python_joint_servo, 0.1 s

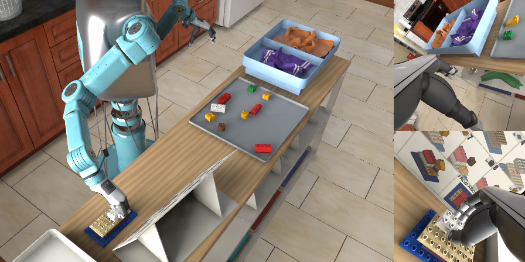R joints -52 7 91 82 82 -61 -40, -150 -662 850, 0 0 -100, 55 -84 0, 27, tips 15 25 124, 21 66 126, 4 66 126. L joints 22 -6 -35 131 -19 -115 24, 404 65 949, 0 0 -100, -100 0 0, 96, tips 15 12 123, 21 -106 124, 4 -106 125. Torso joints 310. Base. Camera -166 -1395 1915, 26 66 -71, 94 -33 3
right.servo_j([-0.906, 0.118, 1.591, 1.439, 1.431, -1.060, -0.702])
right.gripper.move(0.027)
right.move_thumb(0.015, 0.025, 0.124)
right.move_index(0.021, 0.066, 0.126)
right.move_middle(0.004, 0.066, 0.126)
left.servo_j([0.389, -0.100, -0.610, 2.291, -0.323, -2.006, 0.412])
left.gripper.move(0.096)
left.move_thumb(0.015, 0.012, 0.123)
left.move_index(0.021, -0.106, 0.124)
left.move_middle(0.004, -0.106, 0.125)
torso.move(0.310)
base.move(0.000, 0.000, 0.000)

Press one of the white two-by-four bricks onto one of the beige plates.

right.servo_j([-0.913, 0.134, 1.597, 1.405, 1.434, -1.062, -0.710])
right.gripper.move(0.012)
right.move_thumb(0.017, 0.039, 0.121)
right.move_index(0.021, 0.058, 0.123)
right.move_middle(0.004, 0.061, 0.124)
